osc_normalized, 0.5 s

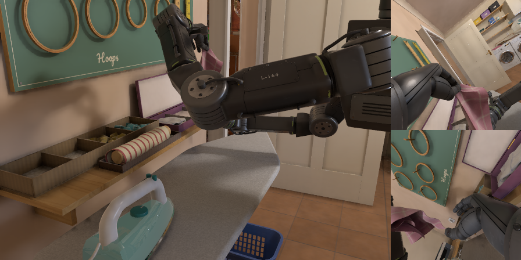R 578 -81 1080, -14 90 41, 99 16 0, 39, tips 13 14 104, 17 66 105, 4 67 105, -11 66 102, -23 67 92. L 539 -19 1287, -4 -61 -79, -18 79 -59, 0, tips 15 -43 100, 14 -51 106, 3 -43 103, -10 -41 102, -23 -44 92. Base. Camera 37 911 1366, 48 -82 -30, -87 -50 0

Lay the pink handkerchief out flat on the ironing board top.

[-0.040, 0.195, 0.096, 0.000, 0.000, 0.000, 0.22, 0.001, 0.028, -0.004, 0.000, -0.028, -0.003, 0.000, -0.013, -0.001, 0.000, -0.027, 0.000, 0.000, -0.028, 0.000, 0.000, 0.000, 0.000, 0.000, 0.000, 0.000, 1.00, 0.000, 0.000, 0.000, 0.000, 0.000, 0.000, 0.000, 0.000, 0.000, 0.000, 0.000, 0.000, 0.000, 0.000, 0.000, 0.000, 0.000, 0.000]
